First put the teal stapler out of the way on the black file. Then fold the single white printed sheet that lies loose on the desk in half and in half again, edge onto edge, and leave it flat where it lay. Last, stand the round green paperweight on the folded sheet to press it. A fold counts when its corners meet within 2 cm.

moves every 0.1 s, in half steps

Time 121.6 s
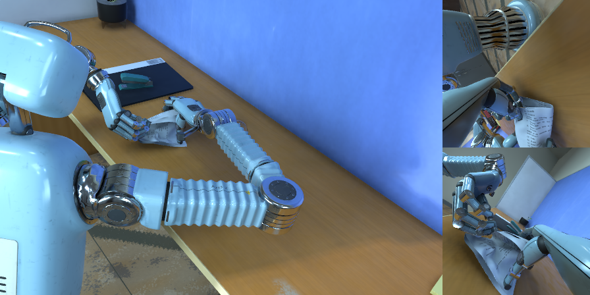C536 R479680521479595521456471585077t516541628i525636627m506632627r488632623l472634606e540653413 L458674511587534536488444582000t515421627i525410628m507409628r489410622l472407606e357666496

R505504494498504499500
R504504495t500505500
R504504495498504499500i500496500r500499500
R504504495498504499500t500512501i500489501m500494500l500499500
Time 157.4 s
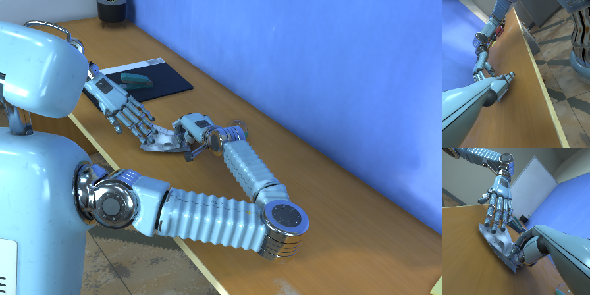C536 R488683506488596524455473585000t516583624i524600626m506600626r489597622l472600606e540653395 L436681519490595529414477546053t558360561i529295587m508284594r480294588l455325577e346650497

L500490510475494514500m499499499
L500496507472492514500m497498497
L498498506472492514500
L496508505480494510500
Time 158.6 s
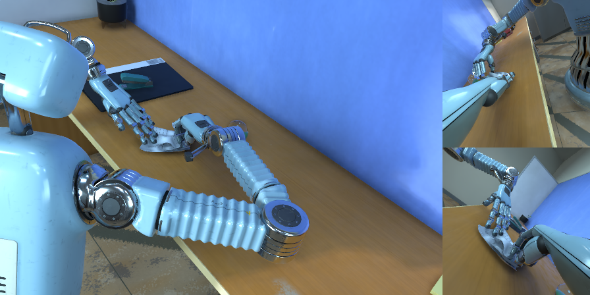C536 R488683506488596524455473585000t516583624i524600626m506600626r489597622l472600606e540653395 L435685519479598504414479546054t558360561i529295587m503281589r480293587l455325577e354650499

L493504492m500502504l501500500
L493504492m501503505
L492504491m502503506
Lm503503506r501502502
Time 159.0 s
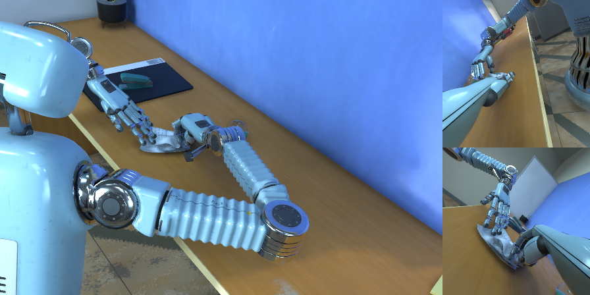C536 R488683506488596524455473585000t516583624i524600626m506600626r489597623l472600606e540653395 L434685517479598504413479545055t558360561i529295587m502281589r480294587l456324577e352650499

Lm504504506
Lm505504507r501501502
hold
Lm505504507r501501501
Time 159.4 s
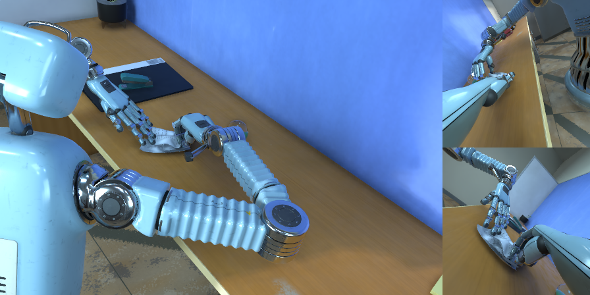C536 R488683506488596524455473585000t516583624i524600626m506600626r489597623l472600606e540653395 L434685517479598504413479545054t558360561i529295587m502281590r480294588l456324577e352650499

Lm505504507r501501501l499500500
L492504494m506505507
L487504490m506505507r501500501
L486506489
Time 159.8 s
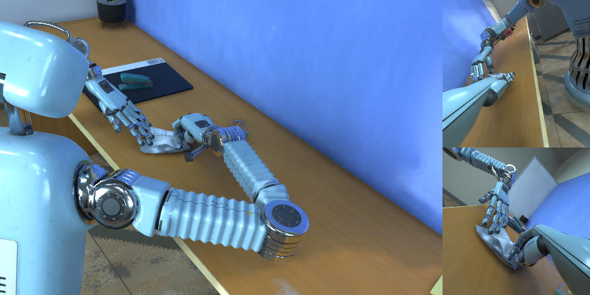C536 R488683506488596524455473585000t516583624i524600626m506601627r489597623l472600606e540653395 L433685516479598504413479545054t558360561i529295587m505283592r481294588l455324576e351650498

L487506490
L488504489
L487504490m505504507r499500500
L490504493
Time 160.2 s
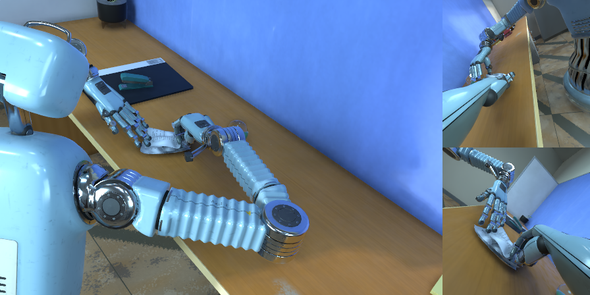C536 R488683506488596524455473585000t516583624i524599626m507601627r489598623l472600606e540653396 L431685514479598504413479544054t558360561i529295587m503282590r481294588l455324576e348650497

R504510501
hold
Lm507505508
L496502499r499500499
L500494503
L505484504m508505509
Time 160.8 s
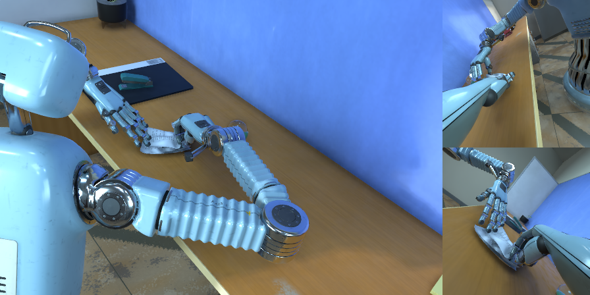C536 R488683506488596524454473585000t516583624i524599626m507601627r489598623l472600606e540653395 L431684515478598504413479544054t558360561i529295587m504282591r480294588l455324576e348650498

L506468499
L507452498
L508452496m496497496
L505464496m494496493
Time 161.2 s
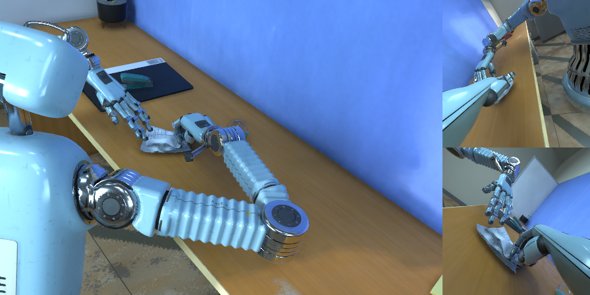C536 R488683506488596524455473585000t516583624i524600626m506601627r489597623l472600606e540653395 L432676514477597504414478546052t558360561i529295587m510286598r480294587l455324576e351645499

L502482497
L501494498
Lm499499498
hold
Lt508504502i499504507m500504506r502504507l502501503
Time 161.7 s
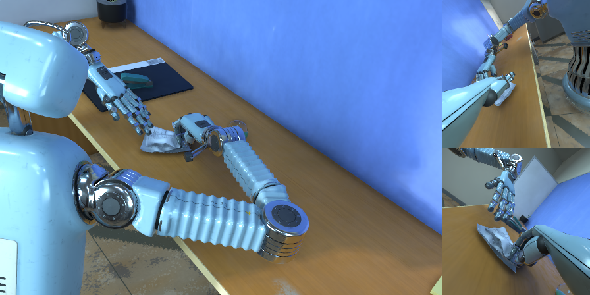C536 R488683506488596524455473585000t516584624i524600626m506601627r489597623l472600606e540653395 L432673514477597505414478546054t558360561i529295587m505282592r480294587l455324576e352644499

Lm501505508r504504507l505501502
Lt508504502i500504507m502505508r506504507l505501502
Lt506504502i501505507m503505507r505505507l504503506
Lt505504502i502505507m502505507r503505507l502504506
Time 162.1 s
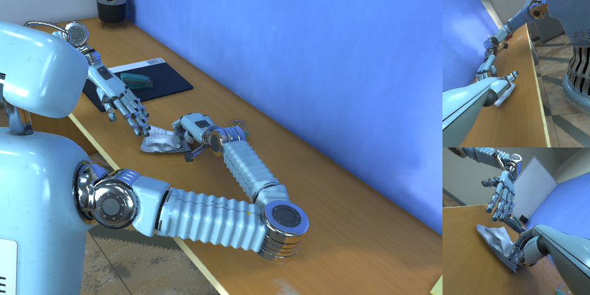C536 R488683506488596524455473585000t516584624i524600626m506601627r489597623l472600606e540653395 L433673514477597505414478546053t567365563i529301596m507288601r486299596l460326580e352644499

Lt503502502i501505507m501506507r501505507l501504506
Lt501501502i500505506m500506507r500505507l501504506
Lt501501502i500505506m500506507r500506506l501504505
Lt502502502i499505506m500506507r500506506l501504505
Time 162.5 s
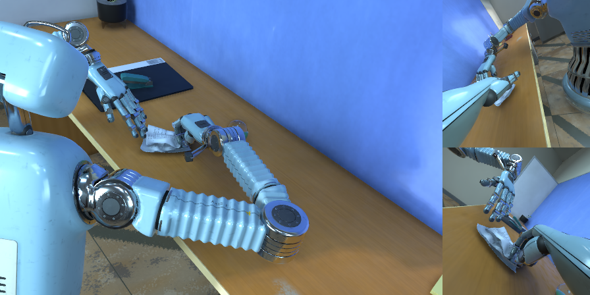C536 R488683506488596524455473585000t516584624i524600626m506601627r489597623l472600606e540653395 L433673514477597505414478546048t570367566i530308604m508296610r487307605l462331589e352644499

Lt504503502i499506506m500506506r501506506l501504505
Lt505504503i499506506m500506506r501506506l501505505
Lt505505503i500506506m500506506r501506506l501505505
Li500506505m500507506r500506506l501505505
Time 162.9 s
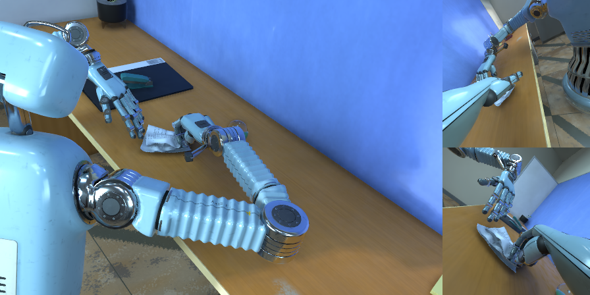C536 R488683506488596524455473585000t516584624i524600626m506601627r489597623l472600606e540653395 L433673514477597505414478546046t575372569i529315612m507304618r488314613l463338595e352644499

L503500500500498500500t501502502i499506505m500507506r500506505l501505505
L511500496501484498500t502503503i499506505m500507506r500505504
L517502490504470495500i499506505m500507505e469498492
L521502488503464492500t504505503i499506505m500506504r500503502l500501501
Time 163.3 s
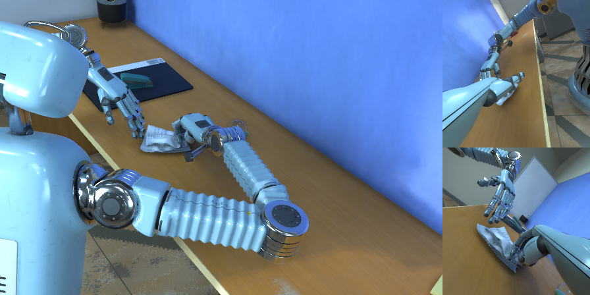C536 R488683506488596524455473585000t516584624i524600626m506601627r489597623l472600606e540653395 L434673513478597504410478538041t577375572i528322618m507312625r488320618l464342600e349644498

L522502487503464492500t505506504i499507505m500504503l500501501
L522502487503464492500t506507504i499507505m500504502r500502501
L522502487503462492500t506508504i500506504r500502501
L522502487503464492500t504506504i500504502m500502501
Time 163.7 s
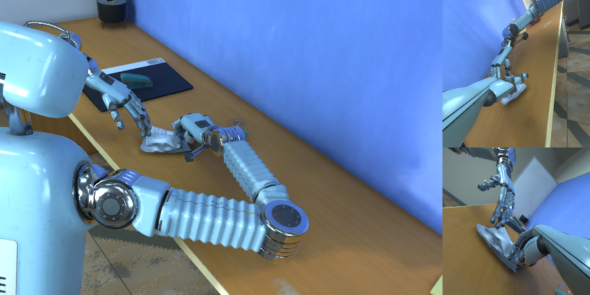C536 R488683506488596524455473585000t516584624i524600626m506601627r489597623l472600606e540653395 L439674510482598501402482511041t583382576i527330624m507318629r488323620l464343601e343644496

L522500487503464492500t504507504m500503501r500502501
L524502485503464492500t503507504i500502501
L522502487505464494500t502505504i500503501r500502501
L522502487505464494500t503507504m500503501
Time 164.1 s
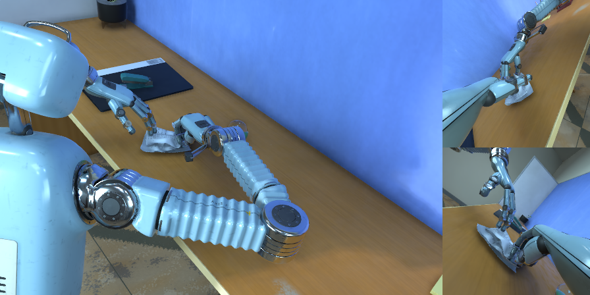C536 R488683506488596524455473585000t516584624i524600626m506601627r489597623l472600606e540653395 L445674506487599499403487479046t588391582i527335626m507322630r488326621l464343601e342642496

L524502485503464492500t503508504i500502501m500503501r500502501
L524502485503464492500t503508504i500502501m500503501
L522502487505464494500t502508504i500502501m500503501r500502500
L522502487505464494500t502509504m500503501r500502500
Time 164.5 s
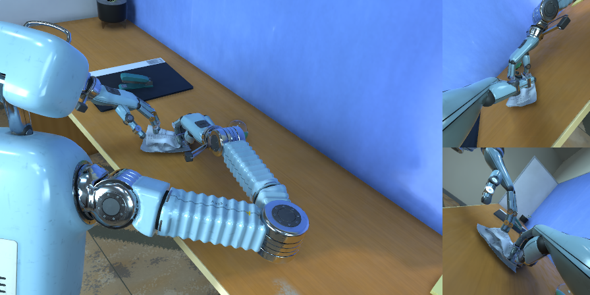C536 R488683506488596524455473585000t516584624i524600626m506601627r489597623l472600606e540653395 L450674503493600500412494452052t591400587i527338628m507325632r488328622l464344601e346642497

L524502485503464492500t502509504i500501500m500503501r500502500
L524502485503464492500t503511505i499501500m500503501r500503501
L524502485504464495500t501508504i499501500r500503501
L524502485504464495500t500507504i500502500m500502500r500503501e572492511
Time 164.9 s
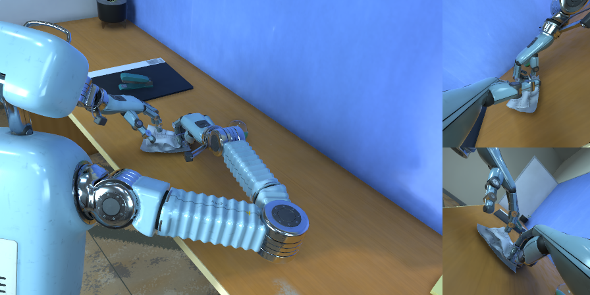C536 R488683506488596524455473585000t516584624i524600626m506601627r489597623l472600606e540653395 L455675500498600501429500430062t594412592i526339628m507329633r488331623l464344601e359642500

L524502485505464494500t499505504m500502500r500503501e575492506
L521504485504464495500t498503504i500502500m500502500r500503501e578496503
L520504487504468495500t498501503i500503501m500503500r500503501
L513502492502482497500t498501503r500503501
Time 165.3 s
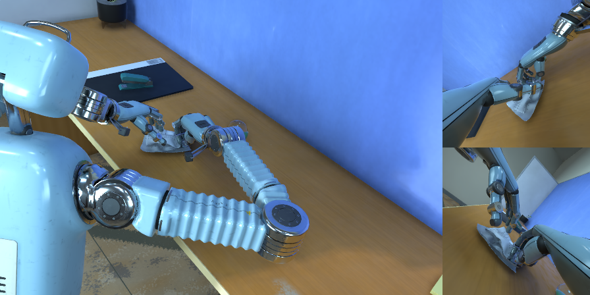C536 R488683506488596524455473585000t516584624i524600626m506601627r489597623l472600606e540653395 L460675497502600504448504415064t592417597i527341628m507331633r488335624l464344601e375642501

L505500496500494500500t498502503i500503501m500503500r500503501
Lt498502503m500503501
Lt497502503i500502500m500503501r500502500
Lt498501503m500503501r500502500
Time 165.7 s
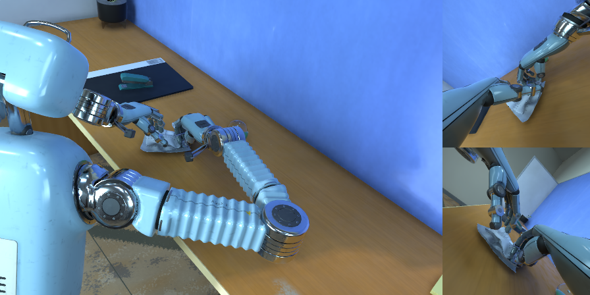C536 R488683506488596524455473585000t516584624i524600626m506601627r489597623l472600606e540653395 L461675497503600505453505412062t589419601i526345629m507336634r488338625l464344601e377642501

Lt494508508i499501500m500502500
Lt478526520i499500499m500503498r500501500
Lt454538525i499499499m500503496r500502499l502500501
Lt444546517m500501495r501503498l505500501
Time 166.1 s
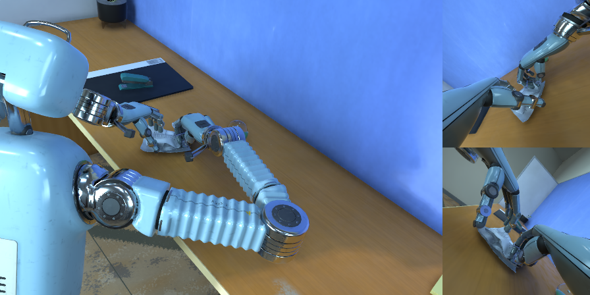C536 R488683506488596524455473585000t516584624i524600626m506601627r489597623l472600606e540653395 L461675497503600505453505412083t565443622i526346628m507340632r488341624l465343601e377642501

Lt457534505i499499499m500503496r501503498l506498499
Lt478521498m500504497l505500501
Lt488508498l504501502
Lt492502499
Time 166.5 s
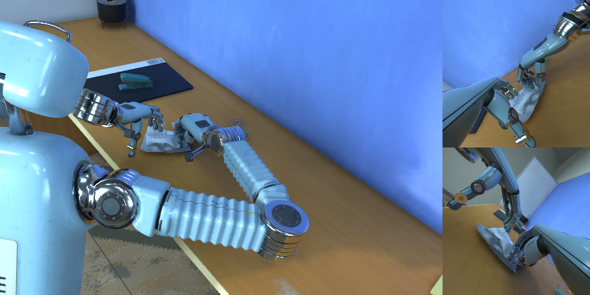C536 R488683506488596524455473585000t516584624i524600626m506601627r489597623l472600606e540653395 L461675497502600505453505412108t522477627i525345627m507344627r489344623l471343602e377642501

hold
hold
L501502506500498503500t499495500i500506500m500506500r500506500l500506503e503490500
L501502508500496503500t500492502i500512500m500512500r500512500l500516503e506480499
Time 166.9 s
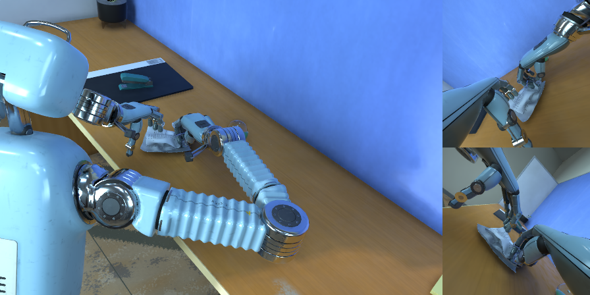C536 R488683506488596524455473585000t516584624i524600626m506601627r489597623l472600606e540653395 L461675497502600505453505412108t516476627i525346627m507346627r489345623l472346604e377641501

L501502508500494503500t500490501i500512500m500512500r500512500l500515502e508476499
L501502508502494504500t500491500i500512500m500512500r500512500l500511500e511476498
L503502510502494504500t500487499i500512500m500512500r500512500l500511499
L503502510501496506500t500491500i500512500m500512500r500512500l500512500e510478497
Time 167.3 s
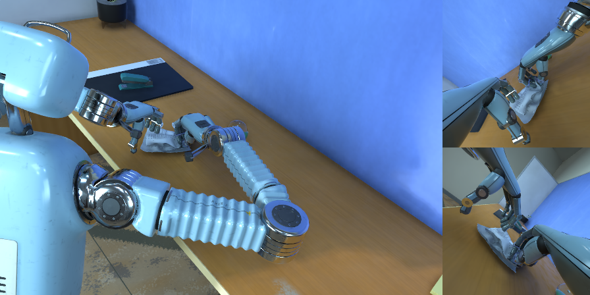C536 R488683506488596524455473585000t516584624i524600626m506601627r489597623l472600606e540653395 L461676499499600506457505410087t516465628i524361627m507361627r489360623l472363607e380636500

L501502508501496506500i500512500m500512500r500512500l500511500e507472498
L501500508502494504500i500512500m500512500r500512500l500510500
L502502511500494503500t500496498i500512500m500512500r500512500l500505500e510488497
L502502511500494503500t500494500i500505500m500505500r500505500l500504500e510488497
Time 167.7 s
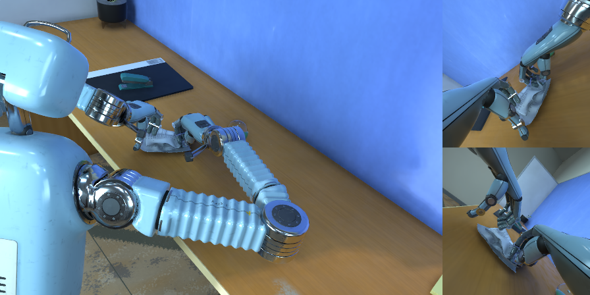C536 R488683506488596524455473585000t516584624i524600626m506601627r489597623l472600606e540653395 L461676501495600506461504408062t516457628i524379627m507378627r489378622l472379606e382632500

L501502508502494504500t500489500i500505500m500505500r500505500e512486497
L501502508502494504500t500488500m500504500r499504500
L503502510501494506500t500488499e511480496
L503504510501496506500t500499500m500501500r500501500e512476494
